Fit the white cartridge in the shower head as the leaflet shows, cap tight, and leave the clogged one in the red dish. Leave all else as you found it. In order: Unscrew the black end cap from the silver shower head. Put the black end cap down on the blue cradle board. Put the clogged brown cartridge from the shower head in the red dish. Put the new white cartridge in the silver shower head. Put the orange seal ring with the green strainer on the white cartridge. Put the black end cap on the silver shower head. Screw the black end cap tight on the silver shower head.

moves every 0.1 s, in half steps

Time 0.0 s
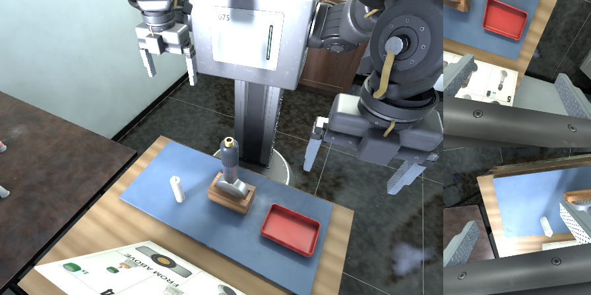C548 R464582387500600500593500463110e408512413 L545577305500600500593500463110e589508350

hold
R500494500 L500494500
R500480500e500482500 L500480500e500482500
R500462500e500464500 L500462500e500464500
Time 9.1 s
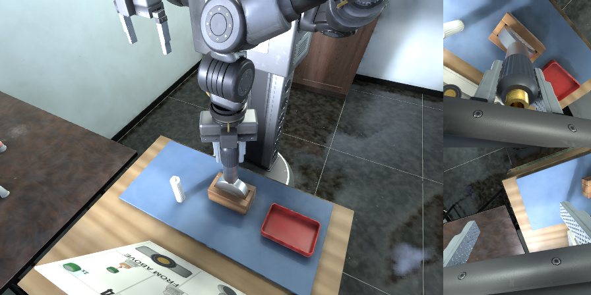C548 R450567400500600500584500445110e400497437 L500607340501600500600499508040e552506332

L500498500501386502500e507508492
L500498500501384502500
L501498502501386502500
L501498502501386502500
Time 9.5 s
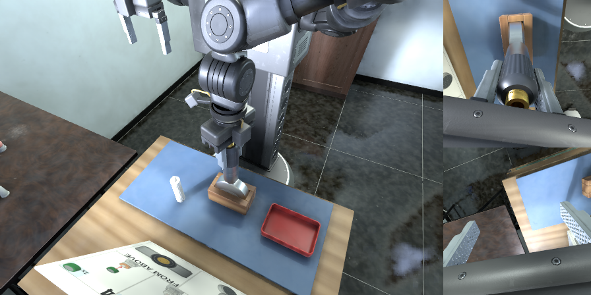C548 R450567400500600500584500445110e400497437 L500607340500600500563500577040e554508330

L501498502501386502500e507506497
L499498503500386500500
L499498503500386500500
L498498501501388502500
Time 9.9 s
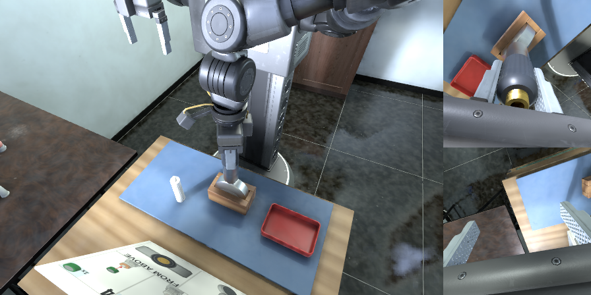C548 R450567400500600500584500445110e400497437 L500607340501600499488501599040e554510330

L498498501501388502500
L498498501501386502500e505506496
L498498501501386502500
L498498501501386502500
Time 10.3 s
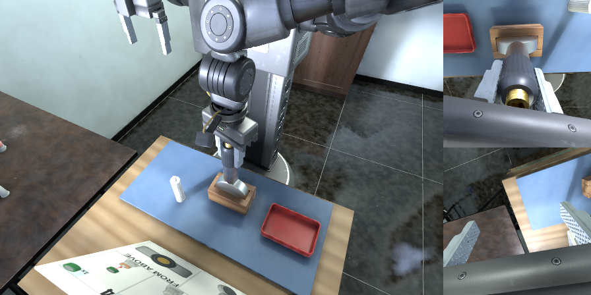C548 R450567400500600500584500445110e400497437 L500607340501600500421501561040e554511329

L498496501501386502500
L500496500501386502500e509506496
L500498500499386503500
L499498503499386503500
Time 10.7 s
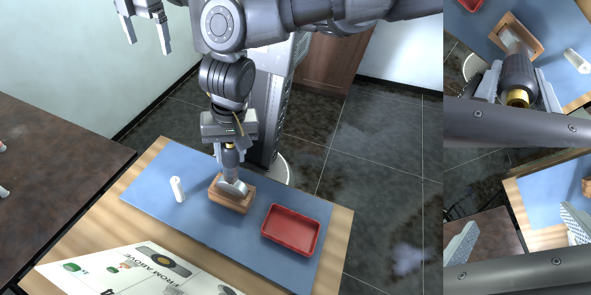C548 R450567400500600500584500445110e400497437 L500607339501600500401501486039e555513327

L499498503499386503500
L498498501501388502500e505506496
L497498499501386502500
L498498501501386502500
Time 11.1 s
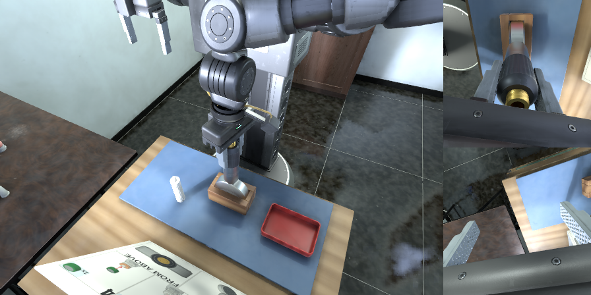C548 R450567400500600500584500445110e400497437 L500607339501600500441500419039e555515326

L498498501501386502500
L498498501501388502500e505506498
L498498501499388503500e503494503
L498498501499410503500e501482508
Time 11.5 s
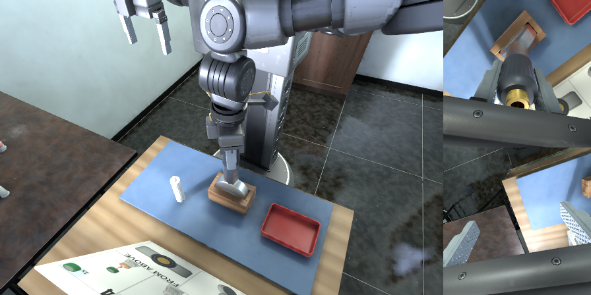C548 R450567400500600500584500445110e400497437 L500607339501600500517500402039e555516326

L498498501499452503500
hold
hold
hold
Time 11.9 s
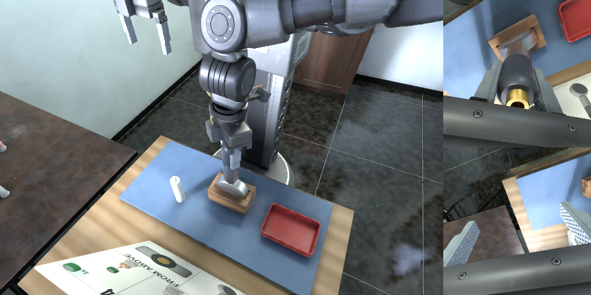C548 R450567400500600500584500445110e400497437 L500607339501600500538500407040e555515327

L498498501498502501520
hold
hold
L500498500501500502500
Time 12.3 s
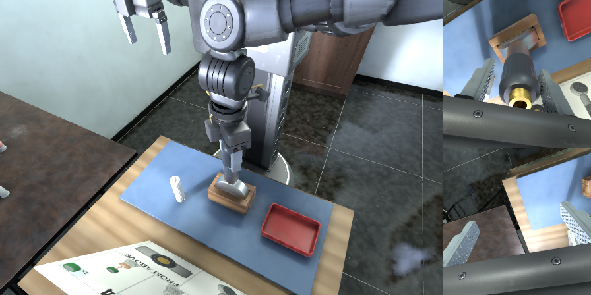C548 R450567400500600500584500445110e400497437 L500606340500600500537500407060e555515327

hold
hold
L500502500500524500500
L500500500500564500500
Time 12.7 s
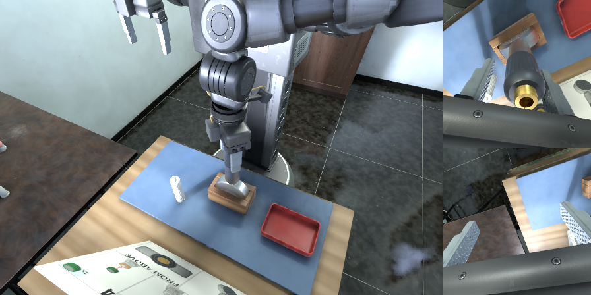C548 R450567400500600500584500445110e400497437 L500606339500600500526500404060e556515327

L501500502500598500500e498488505
L501498502500610500500
L503500501500612500500
L500500500500610500500
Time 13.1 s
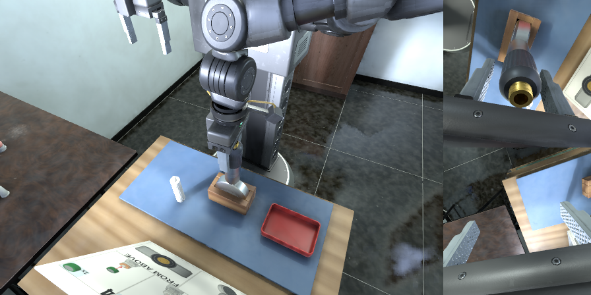C548 R450567400500600500584500445110e400497437 L500606340500600500461500408060e555513327

L499500498500610500500e499488507
L499500498500610500500
L500500500500612500500
L501500502500612500500e498488505
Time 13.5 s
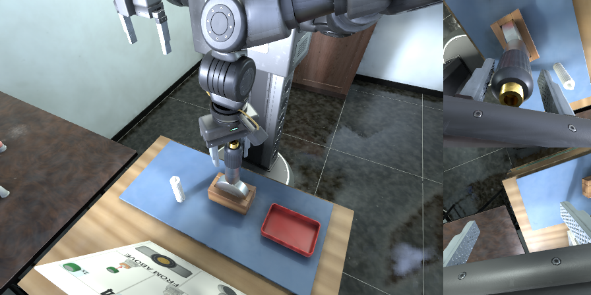C548 R450567400500600500584500445110e400497437 L500606340500600500404500471060e555511329

L501500502498610501500
L500500500498612501500
L500500500500612500500e498490505
L500500500502610499500
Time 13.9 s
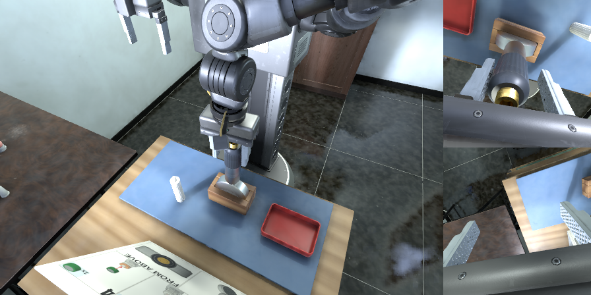C548 R450567400500600500584500445110e400497437 L500607340500600500412500548060e554509330

L500498500500610500500
L500498500500612500500e499488507
L500498500500612500500
L500500500500610500500
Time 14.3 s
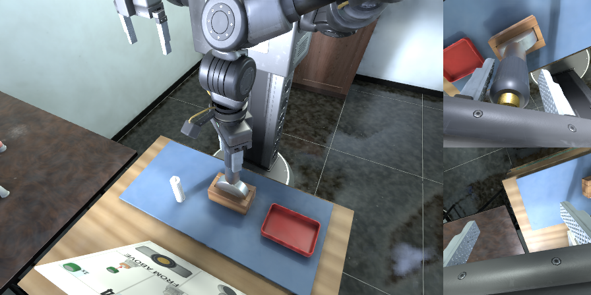C548 R450567400500600500584500445110e400497437 L500606340500600500471500596060e554507331

L498500501501612502500e497488508
L500500500500612500500
L500500500500610500500
L500500500500610500500e503506497
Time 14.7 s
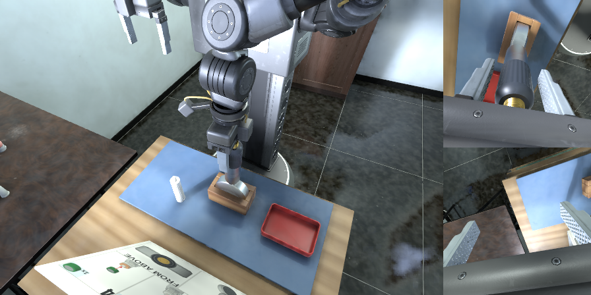C548 R450567400500600500584500445110e400497437 L500606340500600500547500588060e553505332

L500500500500612500500
L500500500500612500500
L500498500500588500500
L500498500500546500500
